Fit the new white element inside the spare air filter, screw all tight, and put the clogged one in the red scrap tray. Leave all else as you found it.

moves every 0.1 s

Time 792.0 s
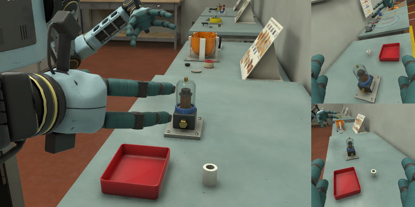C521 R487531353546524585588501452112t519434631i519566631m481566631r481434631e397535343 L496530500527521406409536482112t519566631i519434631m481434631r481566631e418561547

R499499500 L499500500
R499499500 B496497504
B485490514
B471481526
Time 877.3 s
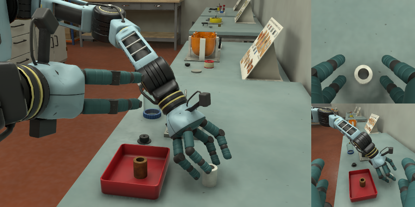C521 R476531364536524590593501463112t519434631i519566631m481566631r481434631e388535343 L527584398551571452431500427054t518536632i519465631m481465631r481535631e465525490

L503507497
hold
hold
hold
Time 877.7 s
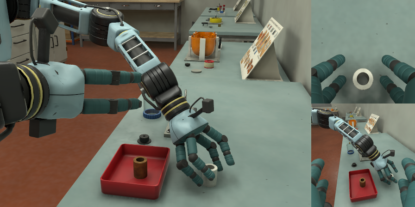C521 R476531364536524590593501463112t519434631i519566631m481566631r481434631e388535343 L529587397551571452431500427054t518536632i519465631m481465631r481535631e464526487

L499499502t500494500i500506500m500506500r500494500
L500498502500499500500t500488500i500512500m500512500r500488500
Lt500488500i500512500m500512500r500488500
Lt500487500i500513500m500512500r500488500
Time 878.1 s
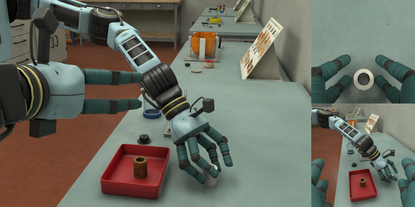C521 R476531364536524590593501463112t519434631i519566631m481566631r481434631e388535343 L529587397551571452432500427036t518526632i519474632m481473631r481527631e464526487

Lt500497499i500506499m500506499r500494499
L498498502t500495498i500508498m500507498r500493498
L498492503t500492497i500512496m500512496r500487496
L498484507500499500500t500488496i500516494m500517494r500482494
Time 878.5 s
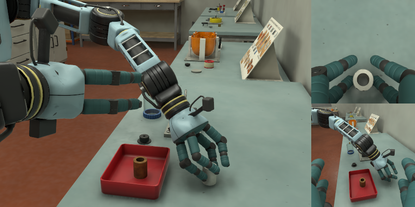C521 R476531364536524590593501463112t519434631i519566631m481566631r481434631e388535343 L529585397551572452432500427014t518516629i519486629m481479630r481521631e464525488

L498471517500496500500
L497460530500494501500t500495499i500507497
L495455545500492501500t500499500
L494456556500491501500i500501500
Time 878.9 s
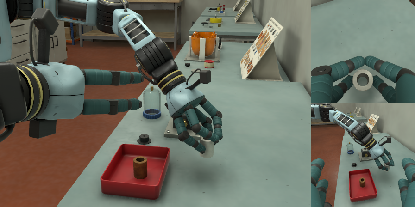C521 R476531364535524590593501463112t519434631i519566631m481566631r481434631e388535343 L528572408554572456437500422000t518509628i519495626m481479630r481520631e468519499

L493460564501490501500
L493464568501490501500
L493468570501490501500
L493472572500490500500
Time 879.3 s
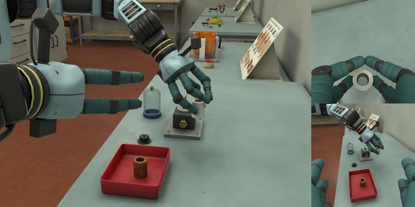C521 R476531364535524590593501463112t519434631i519566631m481566631r481434631e388535343 L526561428558572462446500416000t518510628i519495626m481479630r481520631e467513520

L492476573500490500500
L492480573500490500500e477489556
L492487569500490500500
L493495562500491500500
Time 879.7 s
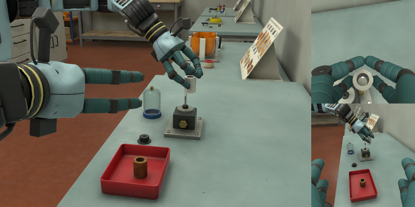C521 R476531364535524590593501463112t519434631i519566631m481566631r481434631e388535343 L524554455564571469457500410000t518510628i519495626m481479630r481520631e459509541

L495502546500493500500
L497506530501495501500
L498505515501497501500
hold
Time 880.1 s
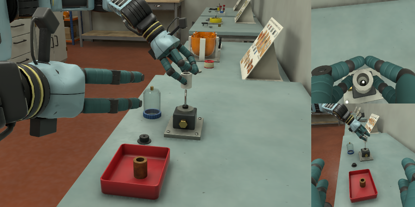C521 R477531364536524590593501463112t519434631i519566631m481566631r481434631e388535343 L523555466565571473462500407000t518510628i519495626m481479630r481520631e454510549

hold
hold
L499507500
L499515500
L499526499
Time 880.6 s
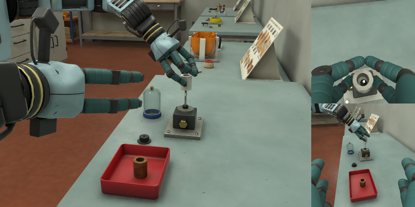C521 R476531364536524590593501463112t519434631i519566631m481566631r481434631e388535343 L523556466565571474462500407000t518510628i519495626m481479630r481520631e454510549

L498532499
L498531499
L498525500
L498517500
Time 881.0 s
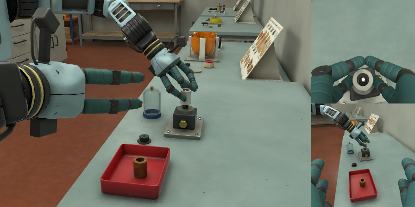C521 R477531364536524590593501463112t519434631i519566631m481566631r481434631e388535343 L523568465565571474463500407000t518510628i519495626m481479630r481520631e454514548

L498510500
hold
L499501500
hold
hold
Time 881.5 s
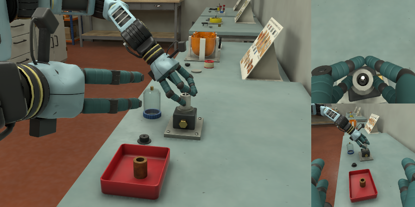C521 R476531364536524590593501463112t519434631i519566631m481566631r481434631e388535343 L522570465565571474462500407000t518510628i519495626m481479630r481520631e454514547

L499500500500499500500t500502500i500498500m500514495r500487495
Lt500509502i500489503m500504498r500496498
Lt500518503i500478505m500493500r500507500
L499499500t500519503i500476505m500490501r500511501
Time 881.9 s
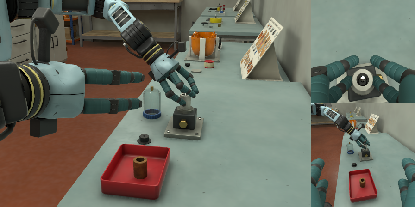C521 R477531364536524590593501463112t519434631i519566631m481566631r481434631e388535343 L522571465565571474463500407023t518522630i519482630m481477630r481522630e455515547

L497494501m500489501r500512501
L494485502499499501500i500491501m500493501r500508501
L487470503497495504500m500497500r500503500
L479457502494490510500
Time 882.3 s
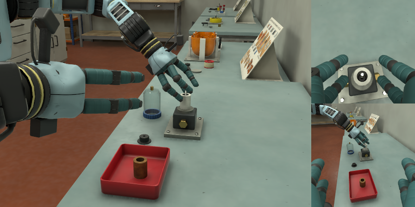C521 R477531364536524590593501463112t519434631i519566631m481566631r481434631e388535343 L521566466565572474465498406045t518531631i519470631m481469631r481531631e454513549

L467451497491482517500e503482499
L457454489489475524500e508480489
L450472478488469528500
L449495469489466529500
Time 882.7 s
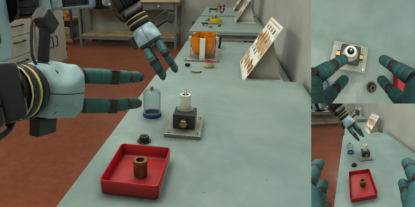C521 R476531364536524590593501463112t519434631i519566631m481566631r481434631e388535343 L505551462549585481499479402046t518531631i519469631m481468631r481531631e455507547

L454521464491463529500
L461539462494462529500
L469551465496461528500
L477556469498461526500
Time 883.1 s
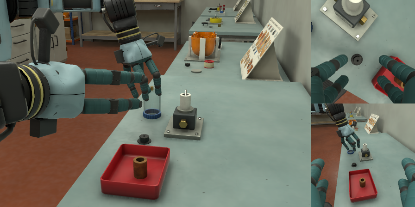C521 R477531364536524590593501463112t519434631i519566631m481566631r481434631e388535343 L492565449524597491549480415046t518531631i519469631m481468631r481531631e464510531

L485556477500462523500
L491551483502465520500
L496540490503473515500
L499527494502481510500
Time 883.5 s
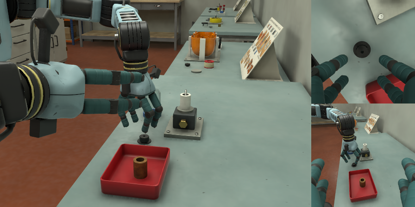C521 R477531364536524590593501463112t519434631i519566631m481566631r481434631e388535343 L489582443503600500581498441046t518531631i519469631m481468631r481531631e467518518

L499515498501490505500
L499506500
hold
hold
hold
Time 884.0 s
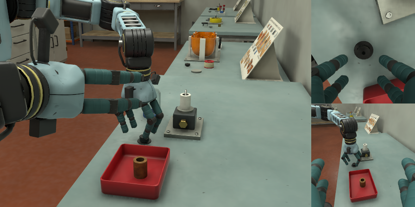C521 R476531364536524590593501463112t519434631i519566631m481566631r481434631e388535343 L489585443500600500584500446046t518531631i519469631m481468631r481531631e467520516

hold
hold
L500499501
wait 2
L500503501
L500508501
L499514501
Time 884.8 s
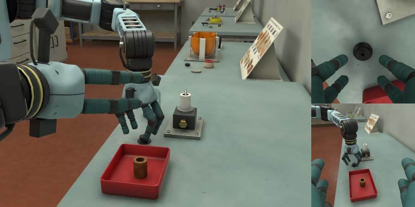C521 R476531364536524590593501463112t519434631i519566631m481566631r481434631e388535343 L489586443500600500584500446046t518531631i519469631m481468631r481531631e467521516

L499518501
L499516502
L499512502
L499506501
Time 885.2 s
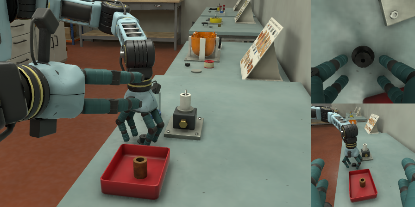C521 R476531364536524590593501463112t519434631i519566631m481566631r481434631e388535343 L489592443500600500584500446046t518531631i519469631m481468631r481531631e467523515

hold
hold
hold
L499500500500499499500t500494500i500506500m500506500r500494500
Lt500488500i500512500m500512500r500488500
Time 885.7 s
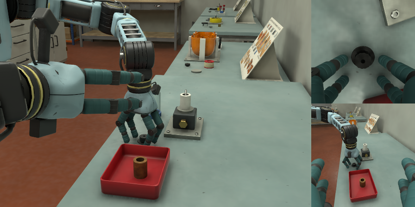C521 R476531364536524590593501463112t519434631i519566631m481566631r481434631e388535343 L489592443500600500584500446041t518528631i519472631m481471631r481529631e467523515

L499500500500499500500t500488500i500513500m500512500r500488500
L499500501t500488500i500513500m500512500r500487500
Lt500499499i500503499m500502499r500497499
L500499501500499500500t500495498i500509496m500507497r500492497
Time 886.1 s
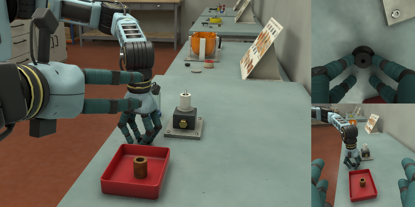C521 R476531364536524590593501463112t519434631i519566631m481566631r481434631e388535343 L489592443500600500585500447022t518519632i519481632m481482631r481517631e467523515

L501494501500496500500t500490496i500517493m500514494r500487494
L503486501500490500500t500486495i500521491m500518493r500482492e501492501
L509473503500476500500e502487501
L516463506500461499500t500485495i500521492m500509497
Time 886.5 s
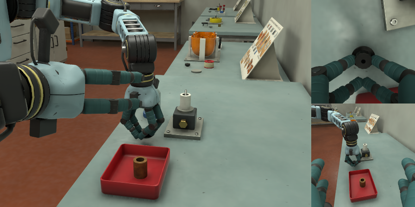C521 R476531364536524590593501463112t519434631i519566631m481566631r481434631e388535343 L491587443500600500593500463020t518518630i519482631m481494626r481506626e467521515

L524456511500448500500t500486495i500521491r500493497
L530454515500439500500
L535455520500435500500
L537457522500433500500
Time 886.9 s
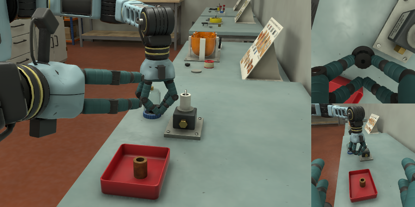C521 R476531364536524590593501463112t519434631i519566631m481566631r481434631e388535343 L502571449500600500594500533019t518517630i519482631m481494627r481506626e467516517

L538459526500433499500
L538462529500433500500
L539467532500433499500
L538476534500434500500
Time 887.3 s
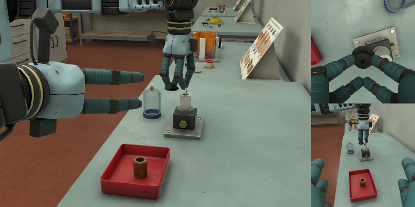C521 R476531364536524590593501463112t519434631i519566631m481566631r481434631e388535343 L516558458500600500541500591019t518517630i519482631m481494627r481506626e468511518

L532491532500436499500
L525504527500441499500
L515512519501454499500
L507513511500468499500
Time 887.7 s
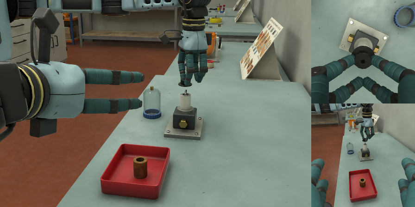C521 R477531364536524590593501463112t519434631i519566631m481566631r481434631e388535343 L525559467500600500476500597019t518517630i519482631m481494627r481506626e468510519

L501509505500483499500
hold
hold
L498499501500500500500
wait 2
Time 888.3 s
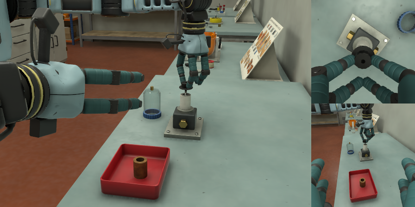C521 R477531364536524590593501463112t519434631i519566631m481566631r481434631e388535343 L525561468500600500466500594019t518517630i519482631m481494627r481506626e467511519

L499500500
L499501499
L498502499
L498503500
L498503501
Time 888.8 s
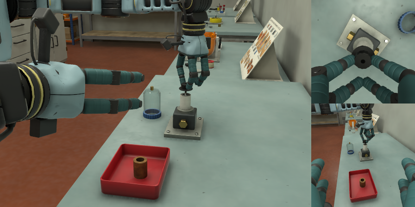C521 R477531364536524590593501463112t519434631i519566631m481566631r481434631e388535343 L525562468500600500466500594019t518517630i519482631m481494627r481506626e467512519

L499503501500500501500
L499504501
L499505500
L499506500
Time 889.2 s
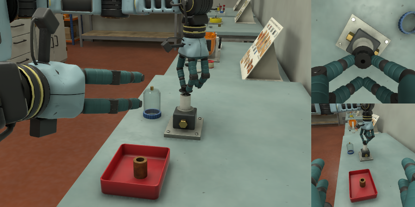C521 R477531364536524590593501463112t519434631i519566631m481566631r481434631e388535343 L525564468499600500466500594019t518517630i519482631m481494627r481506626e467512519

L499506501
L498504501
hold
hold
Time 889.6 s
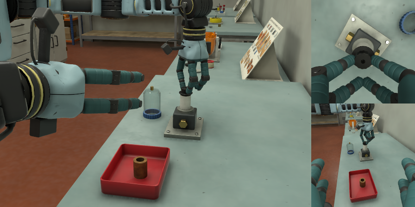C521 R476531364536524590593501463112t519434631i519566631m481566631r481434631e388535343 L525565468499600500466500594019t518517630i519482631m481494627r481506626e467513519

L500501497500523500500
L500501493500547500500
L499501490500565500500
L496500489500570499500
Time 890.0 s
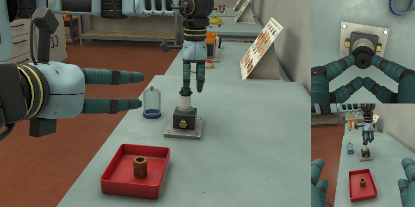C521 R476531364536524590593501463112t519434631i519566631m481566631r481434631e388535343 L525565465499600500518500598019t518518630i519482631m481494627r481506626e468513517

L494500490500571499500
L492500491500572499500
L490501492500572500500e501495497
L489501494500571500500e500497500
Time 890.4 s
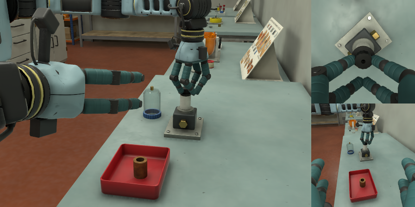C521 R476531364536524590593501463112t519434631i519566631m481566631r481434631e388535343 L523565462500600500586500551019t519518630i519482631m481494627r481506626e468512516

L488500497500571500500
L487501499500571500500
L487501501500571500500
L487501504500571500500
